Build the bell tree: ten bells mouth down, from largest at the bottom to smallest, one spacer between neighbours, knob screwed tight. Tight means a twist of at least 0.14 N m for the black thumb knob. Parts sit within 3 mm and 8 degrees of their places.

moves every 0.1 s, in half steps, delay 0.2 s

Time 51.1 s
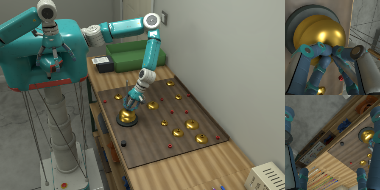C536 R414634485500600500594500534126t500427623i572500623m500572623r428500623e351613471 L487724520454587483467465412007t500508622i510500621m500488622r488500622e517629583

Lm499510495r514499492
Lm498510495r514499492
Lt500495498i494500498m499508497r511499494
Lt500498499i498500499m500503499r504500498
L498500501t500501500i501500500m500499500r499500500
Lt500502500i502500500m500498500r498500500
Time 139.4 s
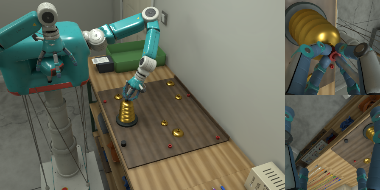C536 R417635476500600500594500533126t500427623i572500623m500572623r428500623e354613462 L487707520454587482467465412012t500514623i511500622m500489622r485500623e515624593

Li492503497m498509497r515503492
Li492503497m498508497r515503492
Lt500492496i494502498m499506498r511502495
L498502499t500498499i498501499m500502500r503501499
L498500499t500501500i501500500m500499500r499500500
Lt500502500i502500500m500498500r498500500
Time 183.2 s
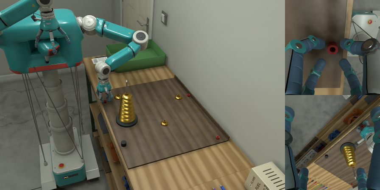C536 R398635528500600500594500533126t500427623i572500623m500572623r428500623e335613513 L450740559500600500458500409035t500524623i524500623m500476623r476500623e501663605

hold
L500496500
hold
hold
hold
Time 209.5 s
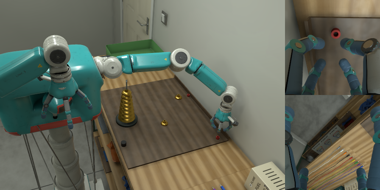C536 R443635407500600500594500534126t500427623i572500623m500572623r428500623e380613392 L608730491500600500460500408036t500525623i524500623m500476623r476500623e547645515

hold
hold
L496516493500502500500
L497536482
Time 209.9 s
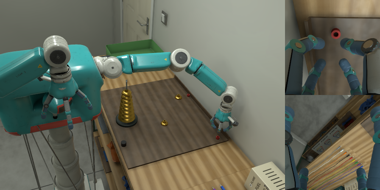C536 R443635407500600500594500534126t500427623i572500623m500572623r428500623e380613392 L608730491500600500460500408036t500525623i524500623m500476623r476500623e547645515

R500498500 L499544483
L500542492
L498532499
L499518502
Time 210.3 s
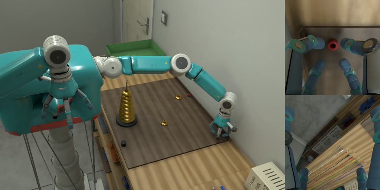C536 R443635407500600500594500534126t500427623i572500623m500572623r428500623e380613392 L607738488500600500459500409036t500525623i524500623m500475623r476500623e547650512

L501506502
L500500500
hold
hold
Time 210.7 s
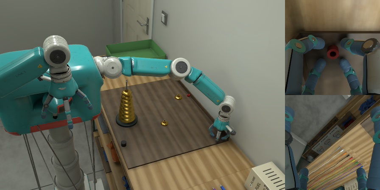C536 R443635407500600500594500534126t500427623i572500623m500572623r428500623e380613392 L607742488500600500459500409036t500525623i524500623m500475623r476500623e547655511

Lt500496500i496500500m500504500r504500500
L500498500t500495500i495500500
Lt500495500m500504500r505500500
Lt500495500i495500500m500505500r505500500
Lt500495500i495500500r505500500
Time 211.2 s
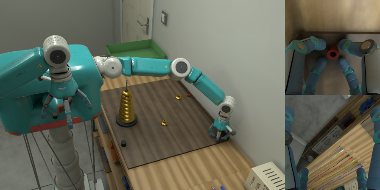C536 R443635407500600500594500534126t500427623i572500623m500572623r428500623e380613392 L607742488500600500459500409029t500521623i521500623m500478623r479500623e547655511

Lt500495500i495500500m500505500r505500500
L499498502t500495500i495500500m500505500r505500500
Lt500495500i495500500m500505500r505500500
Lt500495500i495500500m500505500r505500500
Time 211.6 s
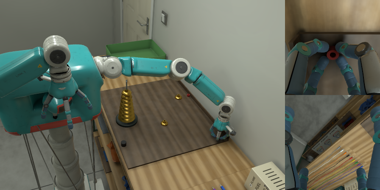C536 R443635407500600500594500534126t500427623i572500623m500572623r428500623e380613392 L607742488500600500459500409018t500515623i516500623m500483623r484500623e547655510

Lt500499499i498500499m500502499r502500499
L499496502t500496497i493500496m500507496r507500496
L499492502t500492495i488500493m500512493r512500493
L498476501t500491495i486500493m500513493r513500493
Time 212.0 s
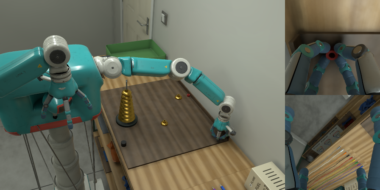C536 R443635407500600500594500534126t500427623i572500623m500572623r428500623e380613392 L607742488500600500459500409014t500513624i514500624m500485624r486500624e547655511

L494460498i487500493
L484442489
L469430479
L449426467
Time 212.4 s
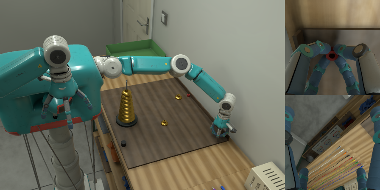C536 R443635407500600500594500534126t500427623i572500623m500572623r428500623e380613392 L607737488500600500459500409012t500512623i513500623m500486623r487500623e547651512

L433428458
L426430454
L422432451
L422434451
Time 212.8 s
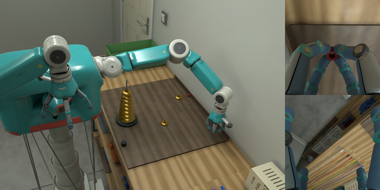C536 R443635407500600500594500534126t500427623i572500623m500572623r428500623e380613392 L595722480500600500459500409012t500512623i513500623m500486623r487500623e545636519

L425434450
L427432450
L427432450
L426434452
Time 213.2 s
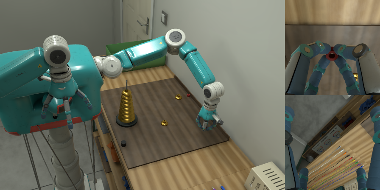C536 R443635407500600500594500534126t500427623i572500623m500572623r428500623e380613392 L578708469500600500459500409012t500512623i513500623m500486623r487500623e541626524

L426434452
L426434452
L426436452
L425438450
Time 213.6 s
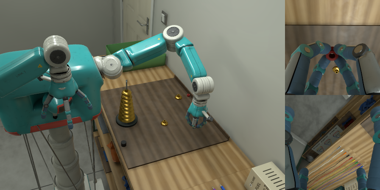C536 R443635407500600500594500534126t500427623i572500623m500572623r428500623e380613392 L563694458500600500459500409012t500512623i513500623m500486623r487500623e539622525

L422440447
L422442447
L420446446
L418452445e519520435
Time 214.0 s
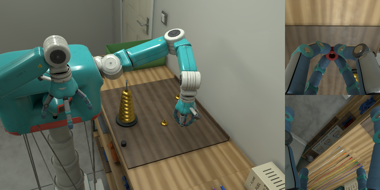C536 R443635407500600500594500534126t500427623i572500623m500572623r428500623e380613392 L546681447500600500459500409012t500512623i513500623m500486623r487500623e541624520

L418458444e516518423
L425468448e510518420
L435480457e506516429
L451488467
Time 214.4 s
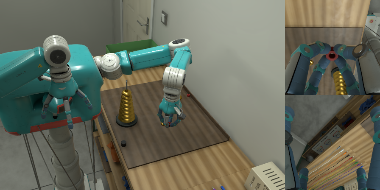C536 R443635407500600500594500535126t500427623i572500623m500572623r428500623e380613392 L529672434500600500459500409012t500512623i513500623m500487623r487500623e545628506

L465492478
L480496488500502500500
hold
hold
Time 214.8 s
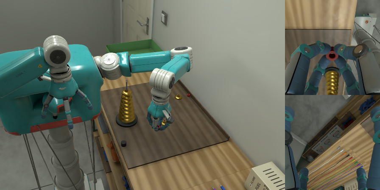C536 R443635407500600500594500535126t500427623i572500623m500572623r428500623e380613392 L519670428500600500459500409012t500512623i513500623m500487623r487500623e546631494

L499496502
L499496504
B495500499
L499496502 B486500499
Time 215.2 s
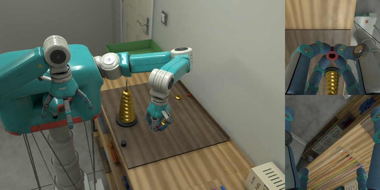C536 R443635407500600500594500535126t500427623i572500623m500572623r428500623e380613391 L519670427500600500458500409012t500512623i513500623m500487623r487500623e546632493

B477500499
B468500499
B459500499
B451500499
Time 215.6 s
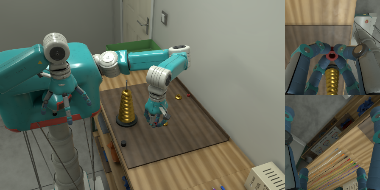C536 R441635414500600500594500535126t500427623i572500623m500572623r428500623e378613397 L517670434500600500458500409012t500512623i513500623m500487623r487500623e544631499

B444500499
B438500499
B435501499
B432501499
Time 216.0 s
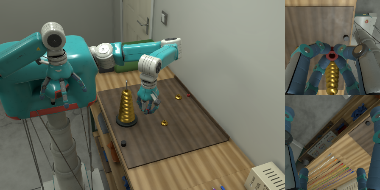C536 R433635435500600500594500535126t500427623i572500623m500572623r428500623e371613416 L509670455500600500458500409012t500512623i513500623m500487623r487500623e537631518

B431500500
B432500500
B435500500
B438500501
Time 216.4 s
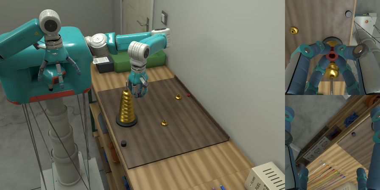C536 R423635462500600500594500535126t500427623i572500623m500572623r428500623e361613443 L498670483500600500458500409012t500512623i513500623m500487623r487500623e527631545

B443500501
B450500501
B458500501
B467500501
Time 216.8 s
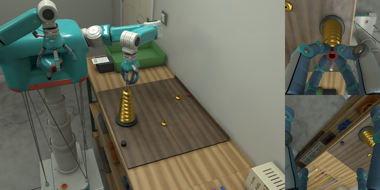C536 R414635487500600500594500535126t500427623i572500623m500572623r428500623e352613469 L489670507500600500458500409012t500512623i513500623m500487623r487500623e518631570

B476500501
B486500501
hold
Li487501493r513501493
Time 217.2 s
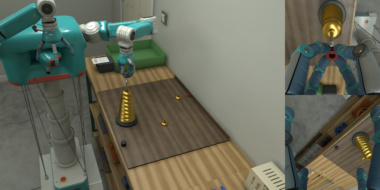C536 R409635499500600500594500535126t500427623i572500623m500572623r428500623e346613482 L485670520500600500458500409012t500512623i513500623m500487623r487500623e512631584

hold
hold
hold
hold
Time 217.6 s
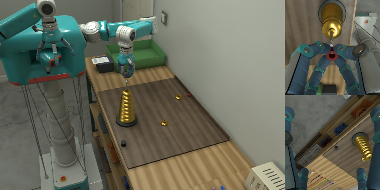C536 R409635499500600500594500535126t500427623i572500623m500572623r428500623e346613484 L485670520500600500458500409012t500512623i513500623m500487623r487500623e512631585

hold
hold
hold
hold
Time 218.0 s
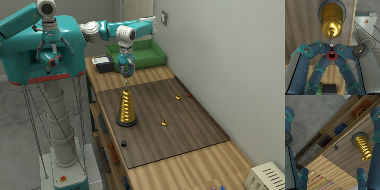C536 R409635499500600500594500535126t500427623i572500623m500572623r428500623e346613484 L485670520500600500458500409012t500512623i513500623m500487623r487500623e512631585

L499506504
L499514504
L501512504i487501493r513501493
L501508504i487501493r513501493
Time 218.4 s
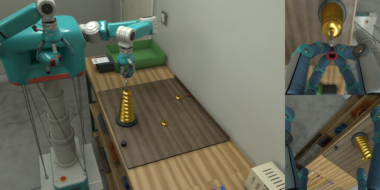C536 R409635499500600500594500535126t500427623i572500623m500572623r428500623e346613484 L485671520500600500458500409012t500512623i513500623m500487623r487500623e512632585

Li487501493r513501493
Li487501493r513501493
Li487501493r513501493
Li487501493r513501493
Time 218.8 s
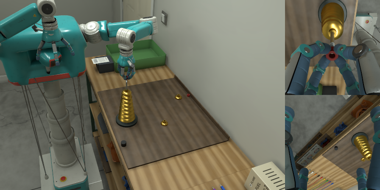C536 R409635499500600500594500535126t500427623i572500623m500572623r428500623e346613484 L485673520500600500458500409012t500512623i513500623m500487623r487500623e512632586

Li487501493r513501493
L499500502i487501493r513501493
L500502500i487501493r513501493
L500504500i487501493r513501493
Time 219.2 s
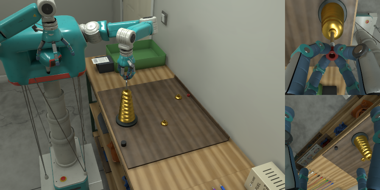C536 R409635499500600500594500535126t500427623i572500623m500572623r428500623e346613484 L485673520500600500458500409012t500512623i513500623m500487623r487500623e512632586

L498506501499500502500i487501493r513501493
L498506501i487501493r513501493
L499504502i487502493r513502493
L499502502i487502493r513502493
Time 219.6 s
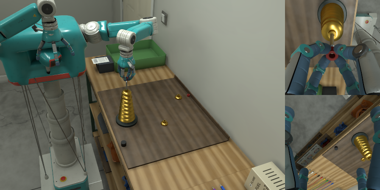C536 R409635499500600500594500535126t500427623i572500623m500572623r428500623e346613484 L485675520499600500458500409012t500512623i513500623m500487622r487500623e512633586

Li487502493r513502493
Li487502493r513502493
Li487502493r513502493
Li487502493r513502493
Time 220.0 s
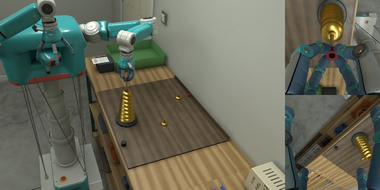C536 R409635499500600500594500535126t500427623i572500623m500572623r428500623e346613484 L485676520499600500458500409012t500512623i513500623m500487622r487500623e512633587

Li487502493r513502493
L497498503i487502493r513502493
Li487502493r513502493
L499496504i487502493r513502493
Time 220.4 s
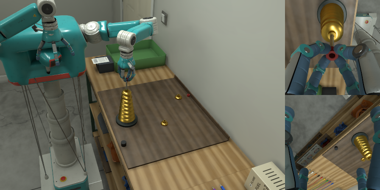C536 R409635499500600500594500535126t500427623i572500623m500572623r428500623e346613484 L485676520499600500458500409012t500512623i513500623m500487622r488500623e512633587

Li487502493r512502493
Li487502493r512502493
Li487502493r512502494
L499508504i487502493r512502494
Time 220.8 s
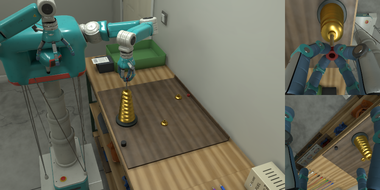C536 R409635499500600500594500535126t500427623i572500623m500572623r428500623e346613484 L485676520499600500458500409012t500512623i513500623m500487622r488500622e512633587

L499526504i487502493r512502494
L499542502i487502493m500511495r512502494
L499550502i487502493r512502494
L499544502i487502493r512502494
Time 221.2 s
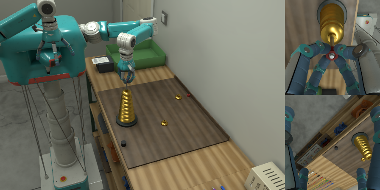C536 R409635499500600500594500535126t500427623i572500623m500572623r428500623e346613484 L485680520499600500458500409012t500512623i513500623m500487622r488500622e513634587

L499530502i487502493r512502493
L499516502i487502493r512502493
L499504502i487502493r512502493
Li487502493r512502494
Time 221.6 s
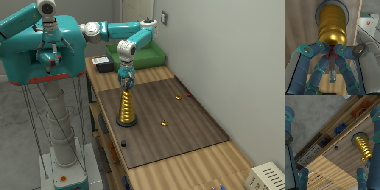C536 R409635499500600500594500535126t500427623i572500623m500572623r428500623e346613484 L485689520499600500459500409012t500512623i513500623m500487623r488500622e513638587

Li487502493r512502494
Li487502493r512502494
Lt500496498i493501497m500506497r506501497
Lt500499500i499500500m500501500r501500500
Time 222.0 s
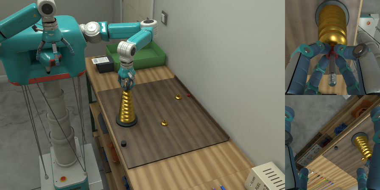C536 R409635499500600500594500535126t500427623i572500623m500572623r428500623e346613484 L485690520499600500458500409012t500512623i513500623m500487623r488500622e513638587

Lt500501500i501500500m500498500r499500500
Lt500503500i503500500m500497500r497500500
Lt500504499i504500499m500496499r496500499
Lt500508500i508500500m500492500r492500500
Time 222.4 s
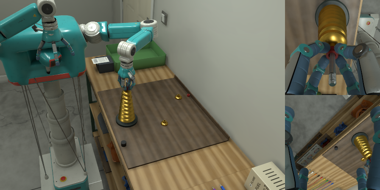C536 R409635499500600500594500535126t500427623i572500623m500572623r428500623e346613484 L485690520499600500458500409015t500514623i514500623m500485623r486500623e513638587

Lt500509500i509500500m500492500r492500500
Lr493500500
Lr496500500
hold
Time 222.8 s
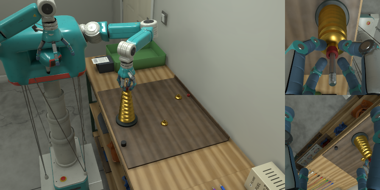C536 R409635499500600500594500535126t500427623i572500623m500572623r428500623e346613484 L485690520499600500458500409031t500522623i522500623m500478623r479500623e513638587

L499490502
L499474502
L499452502
L499432504
